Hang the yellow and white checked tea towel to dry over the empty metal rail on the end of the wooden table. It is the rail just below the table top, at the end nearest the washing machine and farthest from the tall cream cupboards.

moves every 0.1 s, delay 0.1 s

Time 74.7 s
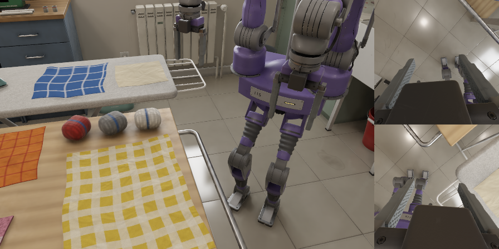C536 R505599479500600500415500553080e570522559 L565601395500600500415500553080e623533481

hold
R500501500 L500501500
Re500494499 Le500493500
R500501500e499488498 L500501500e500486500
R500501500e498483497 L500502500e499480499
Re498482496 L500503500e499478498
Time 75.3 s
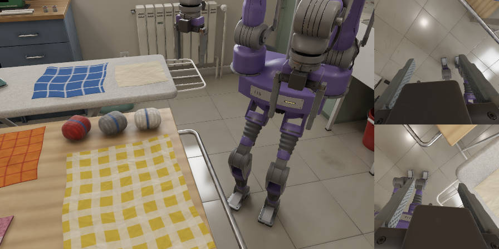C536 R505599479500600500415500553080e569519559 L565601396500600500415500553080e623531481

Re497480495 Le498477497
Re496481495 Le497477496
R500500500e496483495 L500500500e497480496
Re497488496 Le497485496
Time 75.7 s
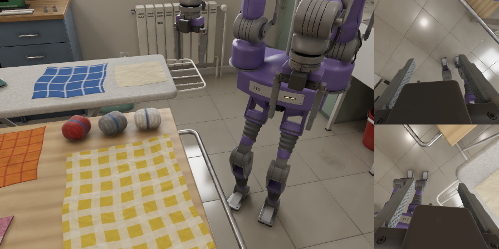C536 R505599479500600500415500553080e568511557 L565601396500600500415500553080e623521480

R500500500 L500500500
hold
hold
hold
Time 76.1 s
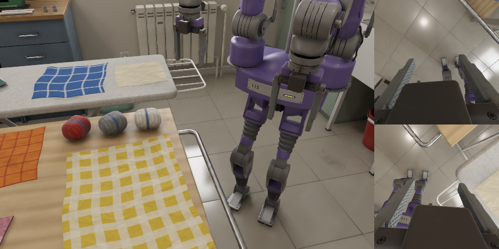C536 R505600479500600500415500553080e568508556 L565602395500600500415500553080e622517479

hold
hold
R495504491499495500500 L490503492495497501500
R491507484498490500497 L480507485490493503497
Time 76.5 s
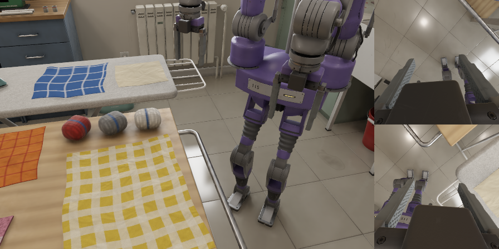C536 R505599479500600500415500553080e568508556 L565601395500600500415500553080e622517479

R488509478497488501500 L474509479487491504500
R487511474497487501500 L471510476486491504500
R487512473497486501496 L470511476485491504500
R486513473496486500497 L469511476485491504497
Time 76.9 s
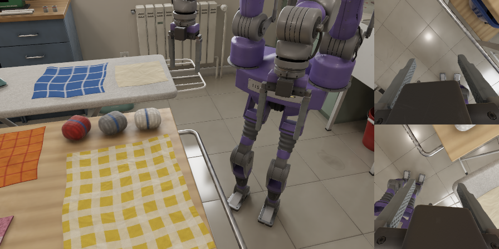C536 R500603470500600497407501538077e562509548 L554605387496598482409504542077e618519478

R486513472496486500500 L469511475485490505500
R486513472497486501500 L468512474485490505500
R486514470497486501500 L467513474485491504500
R485516469496487501496 L466513473485491504496
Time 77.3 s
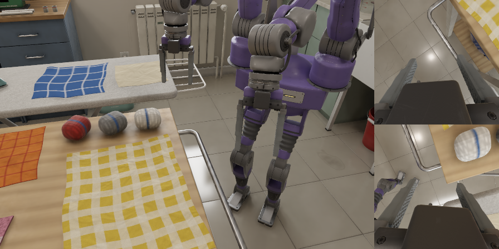C536 R494609458501600492401502517074e554512538 L540610376494591460404506527074e611523474

R483517468496487501500 L464515472485490504500
R483518467497486501500 L463516471486490504500
R483520466497487500500 L462517470486491504500e468533482
R483521465497488500500 L462518470487492504500
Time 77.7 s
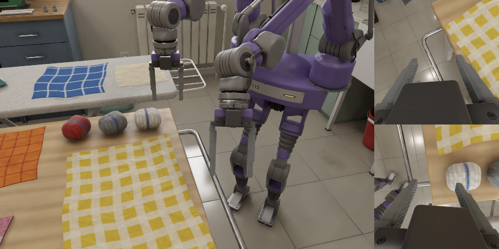C536 R487617443502599487400501495070e545517527 L525617363497580440401505511070e599535468

R482522465498490501500 L462520471489494503500
R484525467498493501497 L464524473492495502497
R487520473498496500497 L469518478495497502497
R489515480499498500500 L476514484497499501500
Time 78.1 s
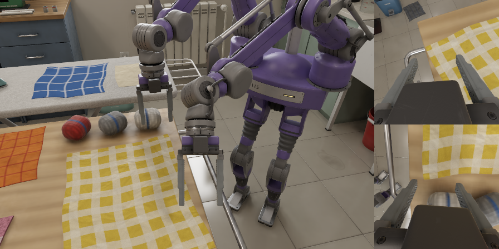C536 R479627428504599484402500480067e535527514 L508626350501569428400501500069e584556460

R493508489 L487508491
R498503496
hold
hold
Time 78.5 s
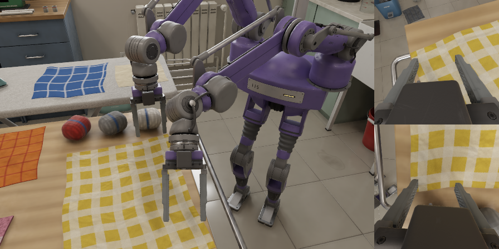C536 R476631422504599484402500478067e532532509 L501630346501567426400500499067e580569457

hold
hold
R502506496 L502508496
R504512493499499500500 L503515494
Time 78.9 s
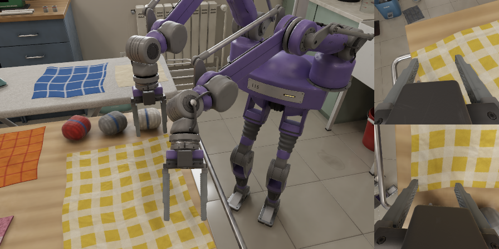C536 R476631422504599483402500478067e532532509 L501630346501567426400500499067e580569457

R504515493 L503516494500500501500
R502513496 L501513496
R501510498 L500511498
R501507499 L500508500
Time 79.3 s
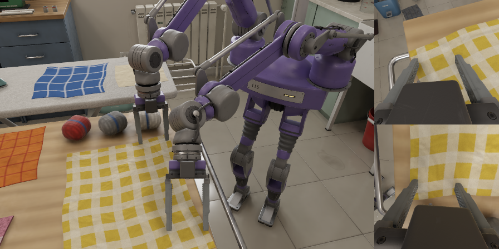C536 R478637420504598483403500478067e531535507 L503637344500567426400499499067e580573456

R501504500 L500504500
R500502500
hold
R499501499500500500490 L500504499501499500490
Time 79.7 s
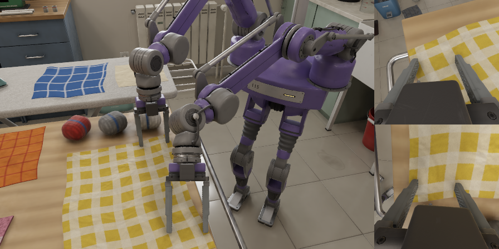C536 R478639420504598482403500478067e531536506 L503638344501566425400500499067e579574456

hold
R500501499
R500501499501500500497
L500504499501500501497
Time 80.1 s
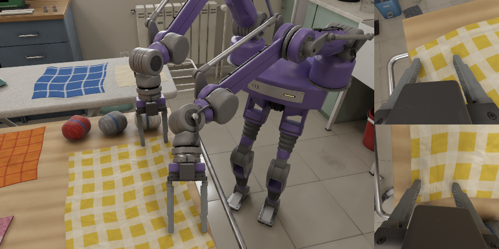C536 R478639420504598482403500478057e531536506 L503638344501566425400500499057e579574456

hold
R499501499500500500490 L499504499501500500490
R499501499500500500490 L499504499501500500490
R499501499500500500490 L499504499500500501490
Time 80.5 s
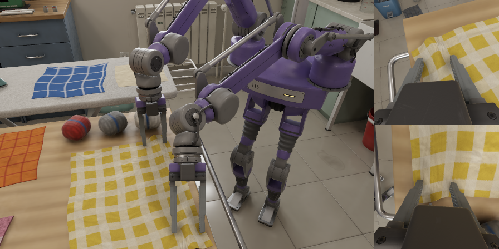C536 R478639420504598483403500478045e531536506 L503638344501567425400500499045e579574456

R499501499500500500490
hold
hold
R500501500500500500490 L499504499501500500490
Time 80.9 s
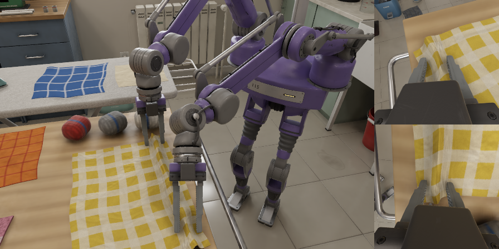C536 R478639420504598483403500478036e531536506 L503638344501566425400500499036e580573456

R500501500500500500490 L499504499501500501490
R499501499500500500494 L499504499501500501492
hold
hold
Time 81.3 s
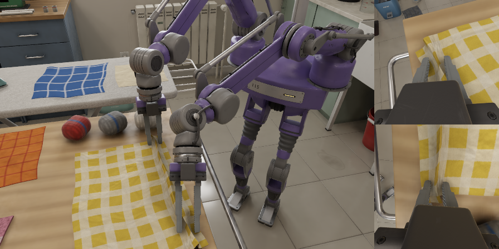C536 R478639420504598483403500478020e531536506 L503638344501566425400500499025e580573456

L499504499
R500502499500500500490 L499504499501500500490
R500502500500500500490 L499504499501500500490
R500501500500500500495 L499504499501500501495
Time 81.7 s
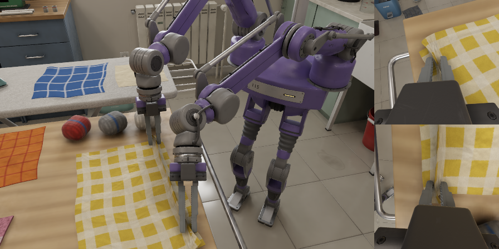C536 R478639420504598483403500478010e531536506 L503638344501566425400500499010e580573456

R500501499500500500495 L499504499501500501495
hold
hold
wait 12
L501504499
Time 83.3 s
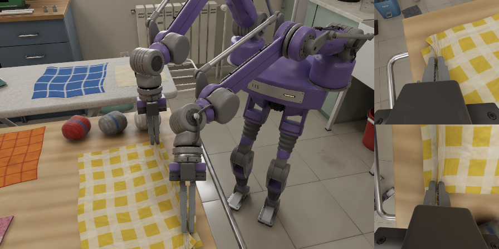C536 R479639420504598482403500478003e531536506 L503638344500566425400499499004e580573456

hold
hold
hold
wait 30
R502494501 L503497501
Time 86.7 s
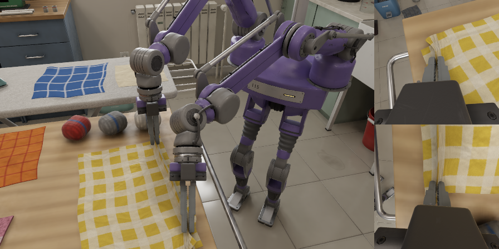C536 R479639420504598482403500478003e531536506 L503638344500566425400499499004e580573456

R506485503 L505488502
R511474505500501500500 L508476504
R514467507 L511467507500501500500
R517462509501502500500 L513461508
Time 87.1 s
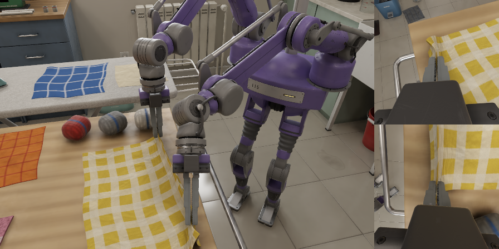C536 R482630421504598482402500478003e534531509 L505630345500567426400499499003e581566457

R519459509501502500500 L514459509500502500500
R521458509500503500500 L515459509500503500500
R522459510500503500500 L516459508500503500500
R521459510500503500500 L515458508500503499500
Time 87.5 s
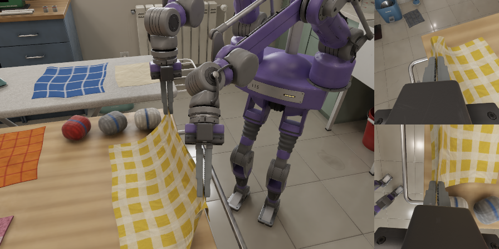C536 R491612425503598483402500482003e542522518 L512612349497567426400499503003e588548462

R519458509500503500500 L514458508500503499500
R518457509500502500500 L513458507500503500500
R518457509500502500500 L513457507
R517458508 L512457507500501500500
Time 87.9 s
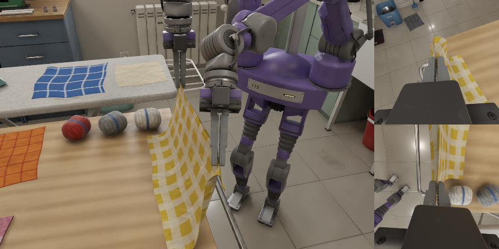C536 R499593429502599483401500486003e550515527 L518593352494567426400500507003e597535467

R515460508 L511460506
R512467506 L508467505
R509475504 L506475503
R505487502 L503486501
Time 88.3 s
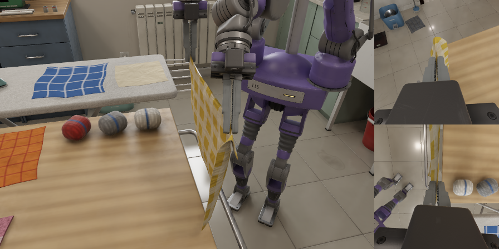C536 R505577433502599483401499487003e554512534 L522576355494567426400500508003e602528471

R501496501 L501496500
hold
hold
hold
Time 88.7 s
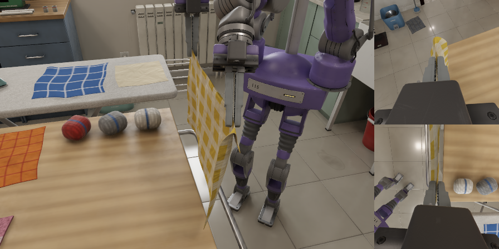C536 R506574433502598483401500487003e555511535 L523574355494567426400500508003e603527472

hold
hold
hold
hold
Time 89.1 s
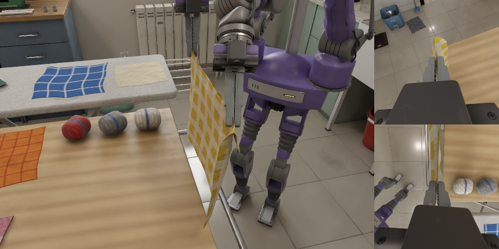C536 R506574433502598483401500487003e555511535 L523574355494567426400500508003e603527472

hold
hold
hold
hold
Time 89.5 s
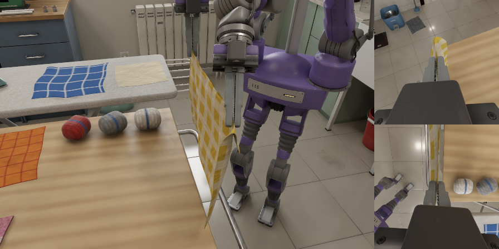C536 R506574433502598483401500486003e555511535 L523574355494567426400500508003e603527472

hold
hold
hold
hold
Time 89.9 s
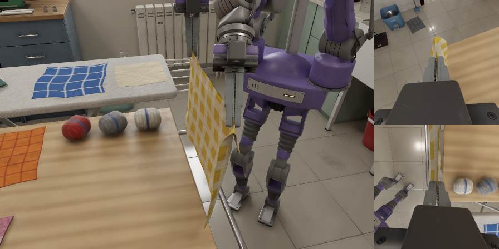C536 R506574433502598483401500486003e555511535 L523574355494567426400500508003e603527472

hold
hold
hold
hold
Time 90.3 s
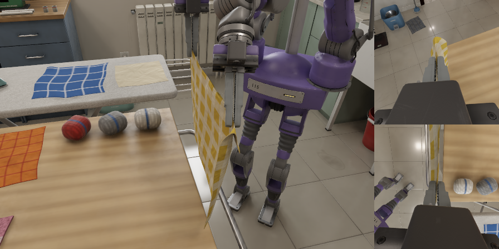C536 R506574433502598483401500486003e555511535 L523574355494567426400500508003e603527472

hold
hold
hold
hold
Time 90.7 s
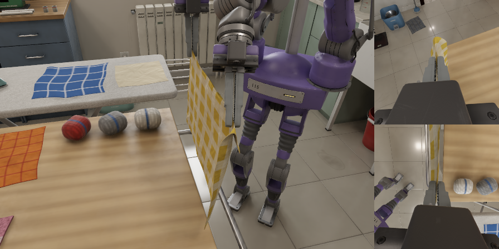C536 R506574433502598483401500486003e555511535 L523574355494567426400500508003e603527472

hold
hold
hold
hold
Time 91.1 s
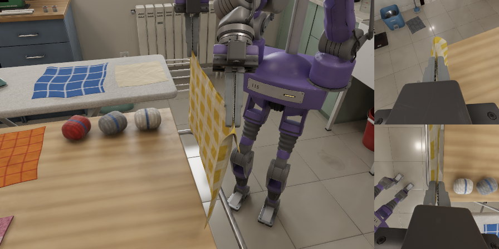C536 R506574433502598483401500486003e555511535 L523574355494567426400500508003e603527472

hold
hold
hold
hold
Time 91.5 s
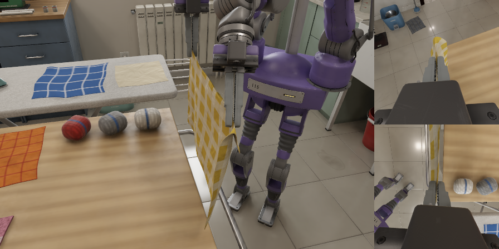C536 R506574433502598483401500486003e555511535 L523574355494567426400500508003e603527472

hold
hold
hold
R501500500 L505499501
R502499500 L509499502
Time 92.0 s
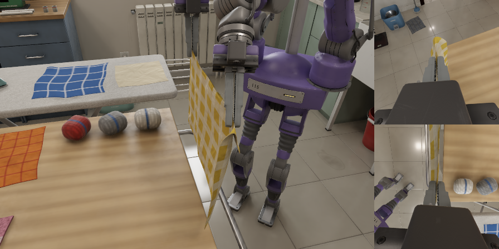C536 R506574433502598483401500486003e555511535 L523574355494567426400500508003e603527472

R502500501 L512500503
R502502501 L512502503
R501505500 L511505502
R501508500 L509509502
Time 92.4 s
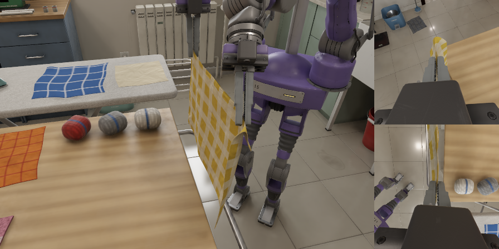C536 R507575433502598483401500486003e555511535 L528575357494567426400500508003e606524474

R500514500 L505514501500500501500
R500519500500501501500 L502519500
R499524500 L500524499500500501500
R499529500500500501500 L499529499
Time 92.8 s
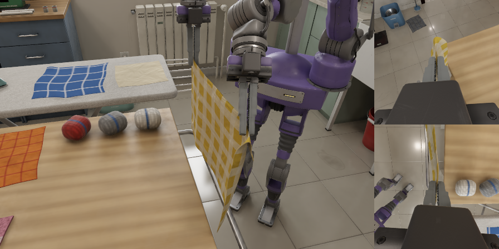C536 R507582433501598483401499487003e555511535 L530582357493567426400499508003e608523475

R499534500500500502500 L499535499500500501500
R499539500500500502500 L499539499501501502500
R498542500500500503500 L498542499501501503500
R499544500500500504500 L497545499501500503500
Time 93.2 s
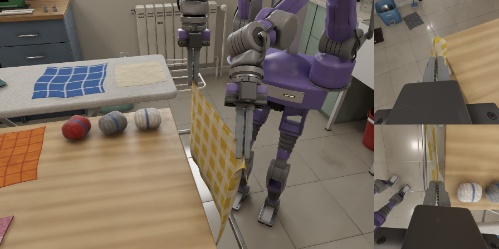C536 R506598433499598482401496487003e555512533 L529598357491567426400496509003e606525473

R499547500500501504500 L496547499501500503500
R499548500501501504500 L495549499501500504500
R501549500501500505500 L495550499501500505500
R501550500500500506500 L495550499501501506500
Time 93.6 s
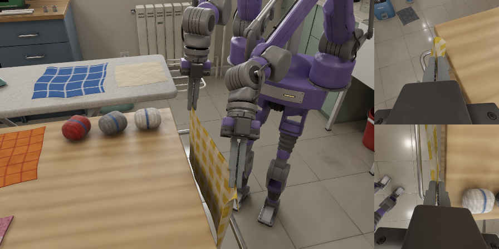C536 R506619433492598483401490488003e552514528 L527619356487567427401490509003e601532467

R502550501500500507500 L497550500501501506500
R504549501500501508500 L499550500501501507500
R510545502500501509500 L506546501502501508500
R517539504500500510500 L514539503502501509500
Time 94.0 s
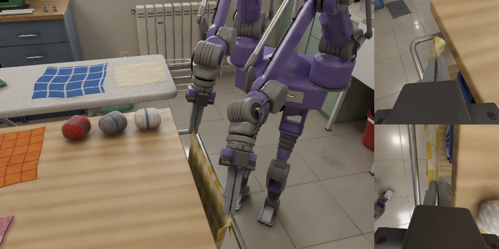C536 R507641433481596482403479489003e550520518 L527641356479566428403480510003e596541461

R527525506501500510500 L523525505502501510500
R534514507501501509500 L529514507502501509500
R532515507500501509500 L528515507501501508500
R524522506500500508500 L522522505501500508500
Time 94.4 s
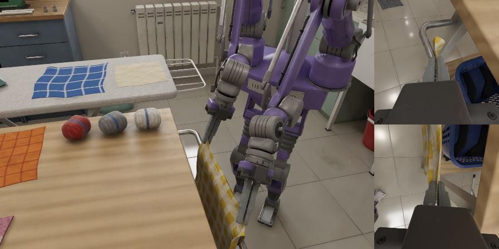C536 R520652436466593483407464489003e554523510 L537652359469564429407466511003e599544456

R514528503500500506500 L512529502502500507500
R506531501501501505500 L505532501502501505500
R501531501501501504500 L501531500501501504500
R499527500500500503500 L498527499501500503500
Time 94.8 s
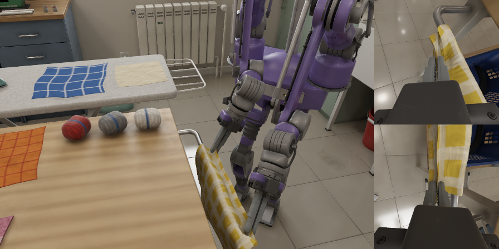C536 R525664437457589483411455490003e557531499 L542664360462561431410457511003e599550450

R499515500500500502500 L498516500
hold
hold
R500500500
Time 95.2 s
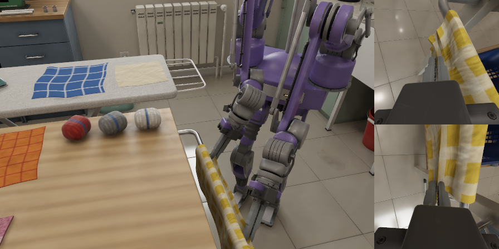C536 R525670437455588483412453490003e557537493 L542670360461561431411455510003e598557447

hold
hold
hold
hold
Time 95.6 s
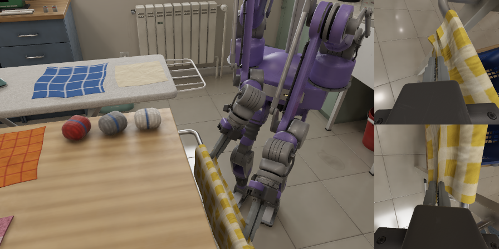C536 R525670437455588483412453490003e557537493 L542670360461561431411455510003e598557447

hold
hold
hold
hold
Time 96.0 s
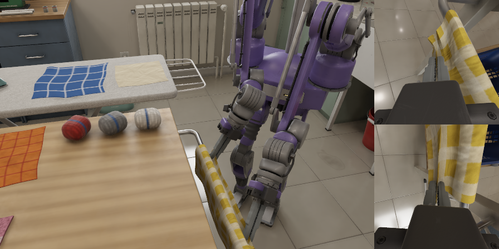C536 R525670437455588483412453490003e557537493 L542670360461561431411455510003e598557447

hold
hold
R500500500500500500519 L500500500500500500519
hold
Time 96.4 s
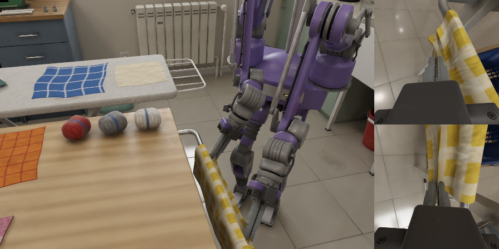C536 R525670437455588483412453490003e557537493 L542670360461561431411455510003e598557447

hold
hold
R501500500500500500516 L501499500500500500517
R509495502 L510495502
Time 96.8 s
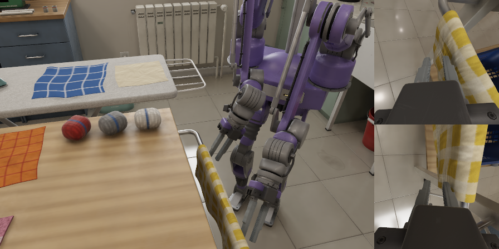C536 R525670437455588483412453490028e557537493 L542670360461561431411455510028e598557447

R520489505500500500522 L521489504500500500522
R528481507 L528481506
R531474507500500500520 L531474507500500500520
R530469506 L530469507
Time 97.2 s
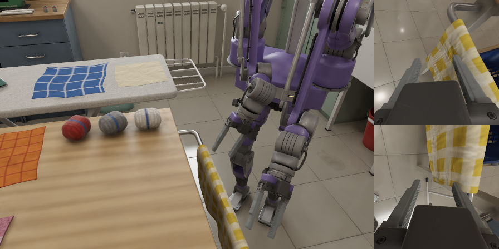C536 R534664439455588483412453490064e561533497 L551664362461561431411455510064e602551448

R527467506500500500509 L527467506500500500509
R522470505 L522470504
R517475504 L517475503
R509485502 L509485502
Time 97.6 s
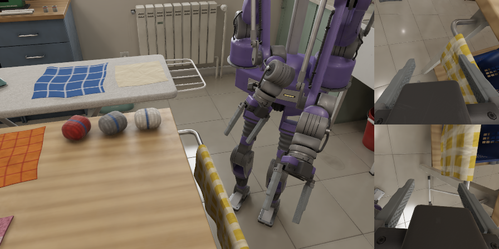C536 R545650442455588483412453490080e567523509 L562650364461561431411455510080e611537454

hold
R500500499 L500500499
hold
hold
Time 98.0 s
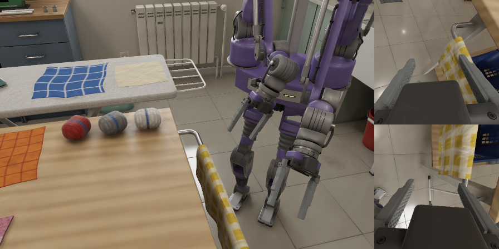C536 R547647442455588483412453490080e568520512 L564648364461561431411455510080e613534456

hold
hold
hold
hold
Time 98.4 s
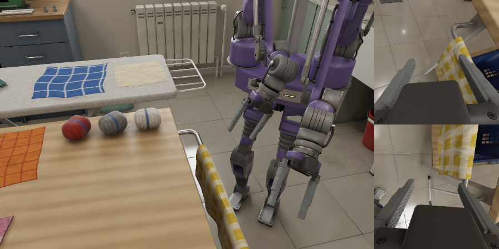C536 R547648442455588483412453490080e568520512 L564648364461561431411455510080e613534456

hold
hold
hold
hold
